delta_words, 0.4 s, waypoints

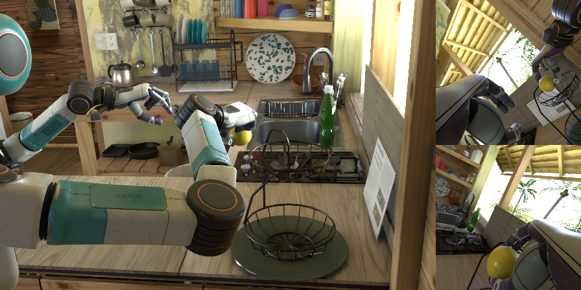R 35 399 1137, 20 83 52, 71 -49 51, 50, tips 15 13 122, 24 78 123, 6 78 123, -8 28 64, -17 31 56. L -171 359 1206, 67 73 17, -73 68 -7, 27, tips 15 -27 122, 24 -69 123, 6 -69 123, -9 -31 78, -19 -32 70. Camera 757, -2 35 94, 100 6 0

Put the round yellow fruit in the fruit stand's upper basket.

R right 89 up 40 near 1 tipnear 4 ccw 5 tipright 7 close 14t500517497i499490499m500490497r500500498l501500501 L right 0 open 1t500500500i500500500r500500499l501500500
